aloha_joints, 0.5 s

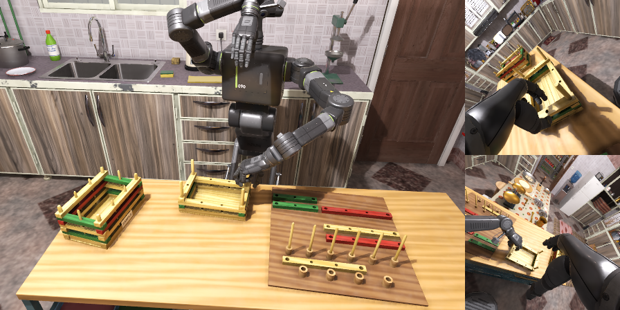R joints 129 7 -71 87 -89 109 -100, 368 48 502, 0 0 -100, 100 0 0, 96, tips 15 -12 123, 21 106 124, 4 106 125, -13 107 122, -28 104 102. L joints 82 33 -90 68 122 -58 -62, 549 105 103, 1 -10 -100, -10 99 -10, 34, tips 15 -22 124, 24 -71 126, 6 -71 126, -10 -41 65, -22 -40 58. Torso joints 351. Base. Camera 1446 273 806, -82 -21 -54, -26 97 2
[1.425, 0.580, -1.570, 1.193, 2.129, -1.008, -1.084, 0.36, 0.015, -0.022, 0.124, 0.024, -0.071, 0.126, 0.006, -0.071, 0.126, -0.010, -0.041, 0.065, -0.022, -0.040, 0.058, 2.246, 0.130, -1.243, 1.527, -1.562, 1.899, -1.739, 1.00, 0.015, -0.012, 0.123, 0.021, 0.106, 0.124, 0.004, 0.106, 0.125, -0.013, 0.107, 0.122, -0.028, 0.104, 0.102, 0.351, 0.000, 0.000, 0.000]

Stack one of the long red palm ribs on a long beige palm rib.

[1.503, 0.930, -1.724, 1.497, 1.957, -0.729, -0.628, 0.36, 0.015, -0.022, 0.124, 0.024, -0.071, 0.126, 0.006, -0.071, 0.126, -0.010, -0.041, 0.066, -0.021, -0.039, 0.060, 2.246, 0.132, -1.242, 1.527, -1.562, 1.899, -1.740, 1.00, 0.015, -0.012, 0.123, 0.021, 0.106, 0.124, 0.004, 0.106, 0.125, -0.013, 0.107, 0.122, -0.028, 0.104, 0.102, 0.350, 0.000, 0.000, 0.000]
